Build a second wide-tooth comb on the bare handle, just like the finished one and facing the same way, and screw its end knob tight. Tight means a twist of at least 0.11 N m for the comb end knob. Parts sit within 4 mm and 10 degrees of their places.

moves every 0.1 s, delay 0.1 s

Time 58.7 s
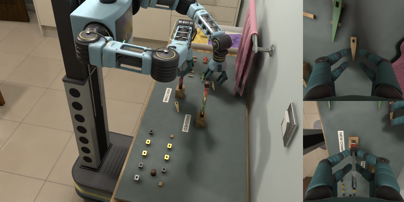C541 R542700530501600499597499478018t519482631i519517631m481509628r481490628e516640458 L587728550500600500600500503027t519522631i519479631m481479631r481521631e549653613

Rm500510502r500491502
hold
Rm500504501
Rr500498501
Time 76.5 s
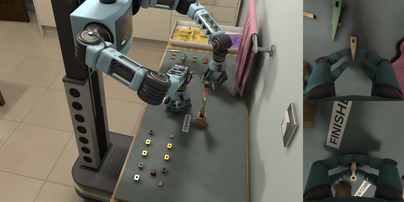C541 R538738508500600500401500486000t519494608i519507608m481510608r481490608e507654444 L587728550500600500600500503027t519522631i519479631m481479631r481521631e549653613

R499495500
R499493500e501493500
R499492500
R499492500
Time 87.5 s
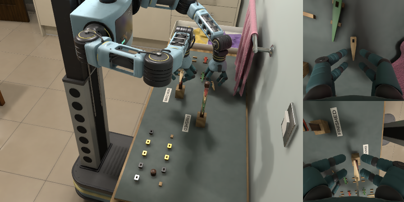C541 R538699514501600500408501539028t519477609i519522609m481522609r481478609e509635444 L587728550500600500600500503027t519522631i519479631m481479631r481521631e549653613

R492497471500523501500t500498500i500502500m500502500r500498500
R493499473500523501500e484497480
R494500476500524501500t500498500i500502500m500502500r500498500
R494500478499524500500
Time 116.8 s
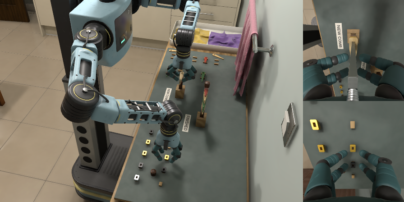C541 R521726432500600499597500477026t519479631i519521631m481521631r481479631e454641412 L541707524500600500597500477022t519520609i519482609m481483609r481517609e553646600

Lm500498500
hold
hold
R500503501
R500507501
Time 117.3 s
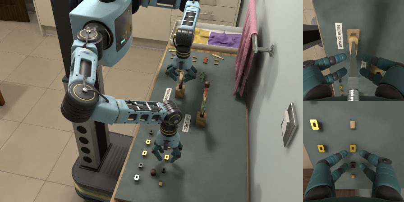C541 R521726432500600499597500477026t519479631i519521631m481521631r481479631e454641412 L541707524500600500597500477026t519521609i519479609m481479609r481521609e553646600

R499511501
R498513501
R498514501
R499514501
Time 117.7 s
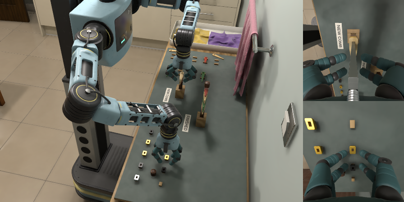C541 R521730432500600499597500477026t519479631i519521631m481521631r481479631e455642412 L541707524500600500597500477026t519521609i519479609m481479609r481521609e553646600

R499511501
R499508501
hold
hold
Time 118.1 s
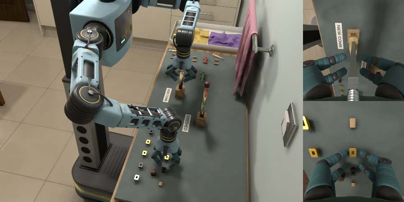C541 R521734432500600499597500477026t519479631i519521631m481521631r481479631e456643413 L541707524500600500597500477026t519521609i519479609m481479609r481521609e553646600

R500500501501500500500
Rt500505500i500494500m500495500r500505500
Rt500501500i500498500m500498500r500502500
R499499501t500505499i500491498m500491498r500509498
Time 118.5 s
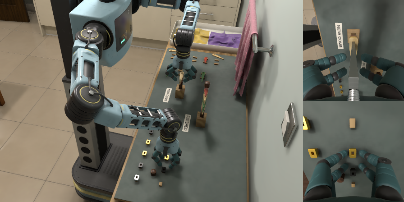C541 R521735432500600500597500477022t519481631i519519631m481520631r481481631e456643413 L541707524500600500597500477026t519521609i519479609m481479609r481521609e553646600

Rt500505500i500495500m500496500r500504500
Rt500504500m500496500r500504500
Rt500503501i500497501m500498501r500503501
Rt500498500i500502500m500497501r500503501
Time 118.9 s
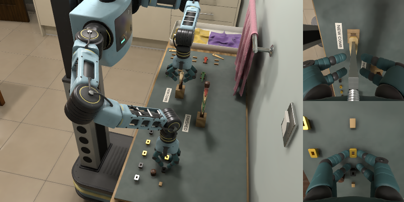C541 R521735432500600500597500477014t519485631i519515631m481515630r481486630e456643413 L541707524500600500597500477026t519521609i519479609m481479609r481521609e553646600

Rt500503499i500495498m500497499r500503499
Rt500508497i500488495m500490496r500509496
Rt500514495i500480492m500483492r500517492
Ri500480491
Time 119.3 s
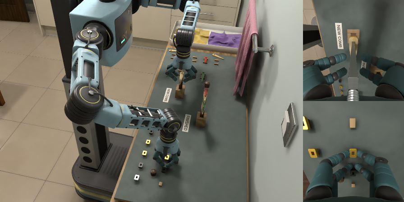C541 R521735432500600500597500477011t519486631i519513631m481508629r481492629e456643413 L541707524500600500597500477026t519521609i519479609m481479609r481521609e553646600

Rt500513495
hold
R499498501 L499494501
R499495501 L499485501
R499490502 L498472500
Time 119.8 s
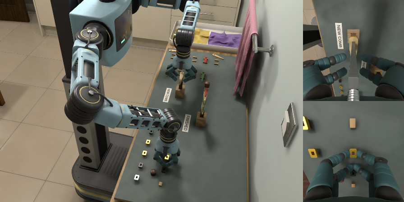C541 R521735432500600500597500477010t519486631i519513631m481506628r481494628e456643413 L541707524500600500597500477026t519521609i519479609m481479609r481521609e553646600

R499484502 L498459500
R499478504 L498451501
R500473506 L499446501
R501468512 L501450506
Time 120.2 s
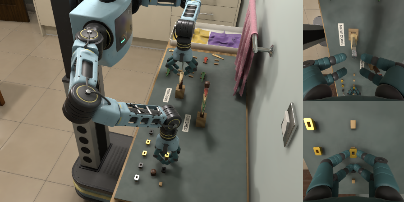C541 R521730432500600500597500477010t519486631i519513631m481506628r481494628e454642412 L540695524500600499597499477026t519521609i519479609m481479609r481521609e553641600

R503463517 L503459514
R505460526 L506473527
R507461536 L509486539
R507464544 L511496548
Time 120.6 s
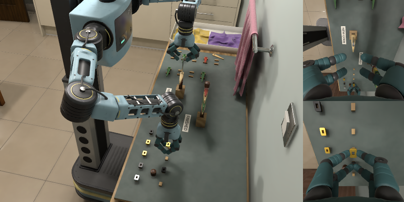C541 R522718437500600500597500477010t519486631i519513631m481506628r481494628e453640412 L542680527501600499597499477026t519521609i519479609m481479609r481521609e553634603

R507467547e525492502 L512500552
R506469547500500500500 L511503553
R506470546 L509507551
R506470546 L505516545
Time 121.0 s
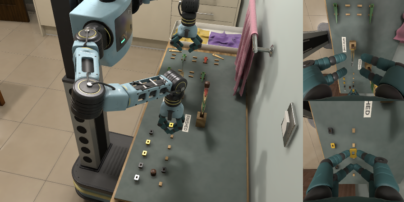C541 R525706452500600500597500477010t519486631i519513631m481506628r481494628e461638413 L546679544500600499597499477026t519521609i519479609m481479609r481521609e548635620

R507470547500500500500 L501529538
R508470547e539486514 L498539532
R508470547 L495544529e479511526
R509470547 L495545527
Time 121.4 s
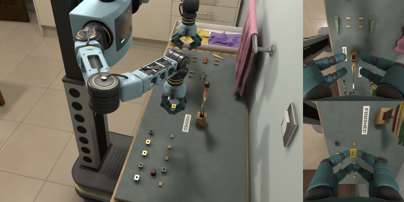C541 R528696468501600499597499477010t519487631i519513631m481506628r481494628e473634416 L548687558500600499597500477026t519521609i519479609m481479609r481521609e541639634

R509469548 L494545527
R509469548 L494545527500501500500
R509469548 L494545527
R509472548 L492545525
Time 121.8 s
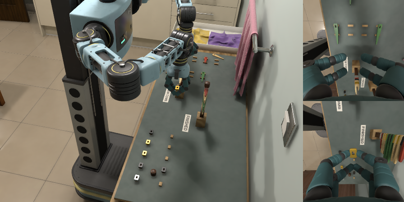C541 R532686484500600499597500477010t519487631i519513631m481506628r481494628e487628423 L547703567500600499597500477026t519521609i519479609m481479609r481521609e533642642

R509477549 L489545523
R509484550 L483544519
R509491551 L474541516
R509497554 L469536512
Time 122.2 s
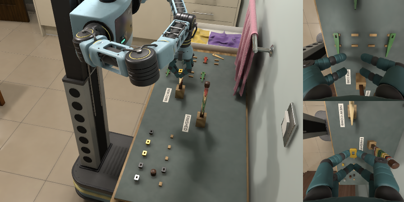C541 R536677501500600499597500477010t519487631i519513631m481506628r481494628e500624434 L544719575500600499597500476026t519521609i519479609m481479609r481521609e527646647

R510500558e530495549 L468530508
R509503555 L473524505
R508504546 L479518503
R505506533 L485511501
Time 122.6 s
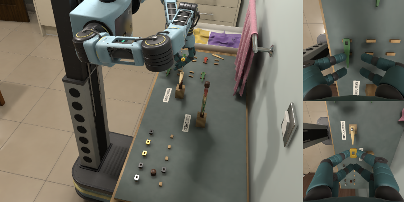C541 R541677520500600499597500477010t519487631i519513631m481506628r481494628e511622450 L534731579500600499597500476026t519521609i519479609m481479609r481521609e523648650

R503507521
R501506512 L496501499
hold
hold
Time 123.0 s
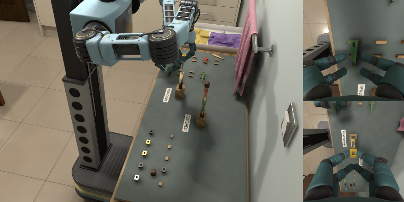C541 R543679529500600499597500477010t519487631i519513631m481506628r481494628e514623458 L531734579500600499597500476026t519521609i519479609m481479609r481521609e523650650

hold
hold
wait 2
R498500498 L499500499
R498500497 L499500498
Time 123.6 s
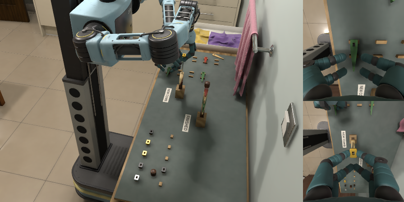C541 R543679530500600500597500477010t519487631i519513631m481506628r481494628e515623459 L531734579500600499597500476026t519521609i519479609m481479609r481521609e523649650

hold
hold
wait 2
R498501499
R497501499
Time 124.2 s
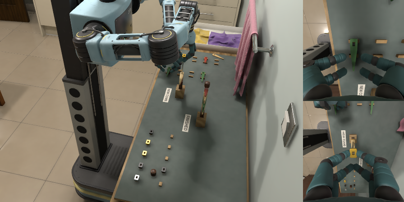C541 R543679529500600500597500477010t519487631i519513631m481506628r481494628e514623458 L531734579500600499597500476026t519521609i519479609m481479609r481521609e523650649

R497502499
R498503499
R498504499
R498505500
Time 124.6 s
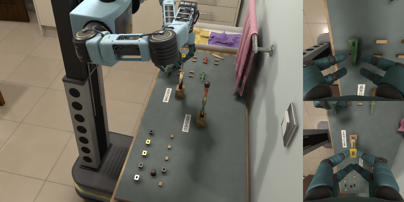C541 R542680529500600500597500477010t519487631i519513631m481506628r481494628e514624458 L531734579500600499597500476026t519521609i519479609m481479609r481521609e523650649

R498506500
R499507499
R499507499
R499507498
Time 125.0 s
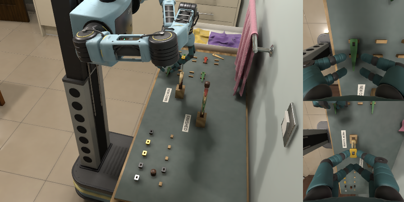C541 R542682529500600500597500477010t519487631i519513631m481506628r481494628e515625458 L531734579500600499597500476026t519521609i519479609m481479609r481521609e523650649

R498505499
hold
hold
hold
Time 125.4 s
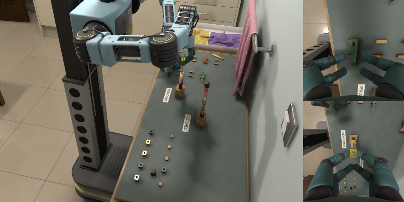C541 R542684529500600500597500477010t519487631i519513631m481506628r481494628e515626458 L531734579500600499597500476026t519521609i519479609m481479609r481521609e523650649

R499504499 L499502499
R499509499 L499506499
R499513499 L499509499501500499500
R498515500 L499509498
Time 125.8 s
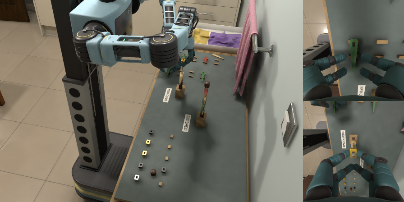C541 R542686529500600500597500477010t519487631i519513631m481506628r481494628e515626458 L531735579500600499597500476026t519521609i519479609m481479609r481521609e523650649

R498516500 L499510498
R498517500 L499510499
R499517499 L499508499
R499517499e501505501 L499505499
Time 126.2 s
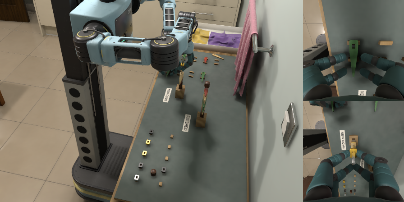C541 R542692529500600500597500477010t519487631i519513631m481506628r481494628e515629458 L531739579500600500597500476026t519521609i519479609m481479609r481521609e524652648

R499516499 L499502499500499500500
R499516500 Lt500495500i500505500m500505500r500495500
R499513500
R499509500 Lt500495500i500505500m500505500r500495500
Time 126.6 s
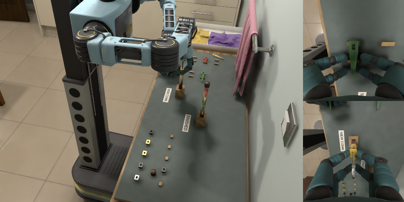C541 R542698529500600499597500477010t519487631i519513631m481506628r481494628e516631458 L531740579500600500597500477022t519519609i519481609m481480609r481519609e525652647

R499505499 Lt500495500i500505500m500505500r500495500
Rt500509496i500485494m500492496r500508496 Lt500495500i500505500m500505500r500495500
Rt500503499i500495498m500497499r500503499 Lt500495500i500505500m500505500r500495500
Rt500499500i500501500m500501500r500499500 Lt500501500i500499500m500505500r500495500
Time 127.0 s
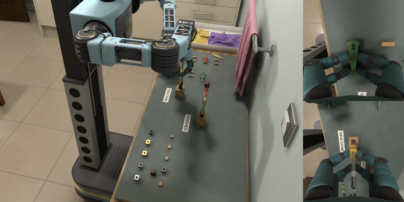C541 R542700529500600500597500477010t519487631i519513631m481506628r481494628e516632459 L531740579500600500597500477012t519513609i519486609m481486609r481514609e525652647

Rt500497500i500503500m500503500r500497500 Lt500501500i500499500m500505500r500495500
Rt500495500i500505500m500505500r500495500 Lm500505500r500495500
Rt500492500i500507500m500510501r500489501 Lt500498498i500503498m500501498r500498498
Rt500495500m500511502r500489502 Lt500495497i500507495m500505495r500495495
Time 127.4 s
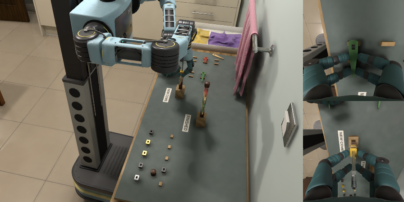C541 R542700529500600500597500477018t519482631i519517631m481510628r481491628e516632459 L531740579500600500597500477013t519514609i519485610m481490610r481510610e525652647

Ri500503500m500509502r500491502 Lt500493496i500510494m500508493r500492493
Rm500506502r500494502 Li500510494m500509493r500491493
Lm500508494r500492494
Lm500508495
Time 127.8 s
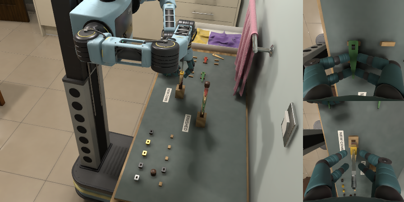C541 R542700529500600500597500477027t519478631i519521631m481520631r481480631e516632459 L531740579500600500597500477009t519512608i519487608m481491608r481509608e525652647

hold
Rm500501500r500499500
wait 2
R497498492 L499497499
R495496482 L499494499
R493494470 L499489499
